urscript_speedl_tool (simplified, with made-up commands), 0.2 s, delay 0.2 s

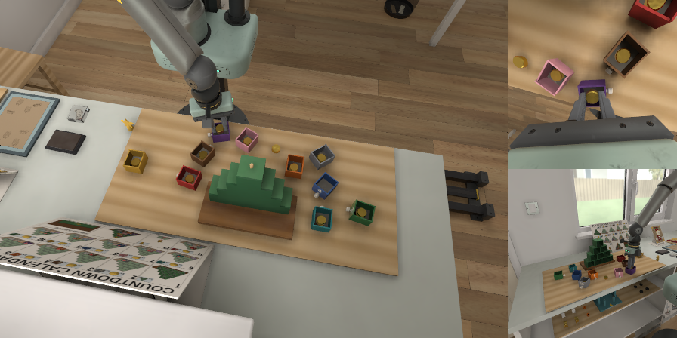R -88 761 528, 12 99 2, -98 12 -15, 23. Base. Camera 819, 2 89 46, 100 -2 0

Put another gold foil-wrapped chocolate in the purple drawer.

speedl(in_tool([-0.004, 0.007, 0.022, -0.08, 0.00, 0.00]), a=5)
rq_move(214)
set_base([0.000, 0.000, 0.00])
